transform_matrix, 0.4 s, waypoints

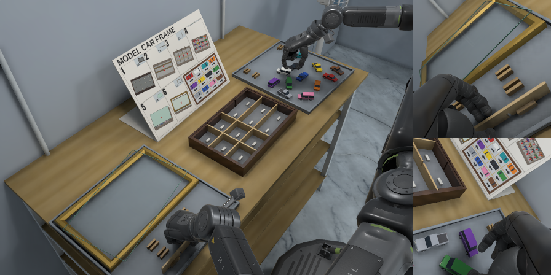R 460 -435 95, 0 0 -100, 90 43 0, 15, tips 15 25 124, 16 68 125, 6 44 74, -10 40 66, -22 39 59. L 422 335 34, 0 0 -100, -99 11 0, 16, tips 15 -31 125, 23 -62 125, 6 -62 126, -10 -41 66, -22 -39 59. Base. Camera 129 701 868, 38 -60 -71, -85 -52 -1
right matrix: -0.429 0.903 0.003 0.460 0.903 0.429 0.000 -0.435 -0.002 0.002 -1.000 0.095; gripper: 0.015; thumb: 0.015 0.025 0.124; index: 0.016 0.068 0.125; middle: 0.006 0.044 0.074; ring: -0.010 0.040 0.066; little: -0.022 0.039 0.059
left matrix: -0.107 -0.994 -0.001 0.422 -0.994 0.107 0.001 0.335 -0.001 0.001 -1.000 0.034; gripper: 0.016; thumb: 0.015 -0.031 0.125; index: 0.023 -0.062 0.125; middle: 0.006 -0.062 0.126; ring: -0.010 -0.041 0.066; little: -0.022 -0.039 0.059
base: 0.000 0.000 0.000

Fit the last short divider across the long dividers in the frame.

right matrix: -0.429 0.903 0.003 0.460 0.903 0.429 0.000 -0.435 -0.001 0.003 -1.000 0.095; index: 0.015 0.068 0.125; ring: -0.010 0.040 0.065; little: -0.021 0.039 0.059
left matrix: -0.107 -0.994 0.001 0.422 -0.994 0.107 0.001 0.335 -0.001 0.000 -1.000 0.032; gripper: 0.005; thumb: 0.015 -0.037 0.125; index: 0.023 -0.057 0.125; middle: 0.006 -0.056 0.126; little: -0.021 -0.039 0.059
